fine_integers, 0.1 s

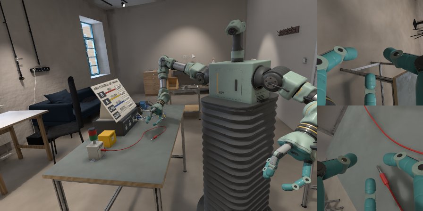R 389 -405 115, 78 35 -52, -38 -40 -83, 45, tips 0 -30 146, 26 15 147, -26 16 147. L 465 421 189, 78 -14 -62, 61 -11 79, 46, tips 0 31 147, 26 -15 146, -27 -15 146. Base. Camera 949 618 546, -51 -82 -27, -83 55 -9
38860,-40518,11498,-19914,10005,-7827,4484,0,-3043,14646,2650,1520,14670,-2601,1551,14696,46498,42147,18873,17951,15080,7331,4562,0,3102,14667,2649,-1503,14647,-2679,-1550,14632,0,0,0

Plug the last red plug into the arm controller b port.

35645,-39001,7466,-19984,11377,-5878,4491,0,-3050,14644,2675,1482,14667,-2607,1550,14690,46502,42156,18830,17950,15080,7329,4558,0,3137,14659,2595,-1458,14635,-2678,-1542,14637,-4,-3,1
